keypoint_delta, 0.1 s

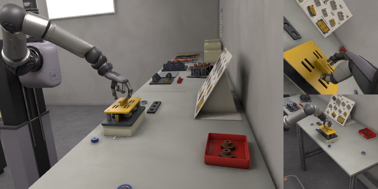R -100 248 929, 0 100 0, 97 0 -24, 38, tips 12 14 105, 21 64 106, 5 64 105, -9 36 50. Base. Camera 380, -2 25 97, 100 8 0

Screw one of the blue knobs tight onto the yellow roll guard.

R496491496494499500503499499t500498500i500502500m500502500r501499504 B500500500
